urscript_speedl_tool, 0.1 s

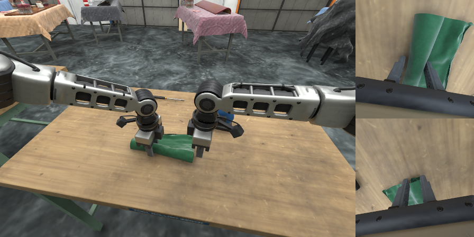R 73 408 292, 0 100 0, -25 0 -97, 24. L -92 459 336, 0 100 0, 25 0 97, 41. Base. Camera 1326, 0 68 73, 100 0 0

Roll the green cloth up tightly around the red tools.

speedl(in_tool([0.000, 0.000, 0.000, 0.00, 0.00, 0.00]), a=5) # right
rq_move(199) # right
speedl(in_tool([0.000, 0.000, 0.000, 0.00, 0.00, 0.00]), a=5) # left
rq_move(161) # left
set_base([0.000, 0.000, 0.00])
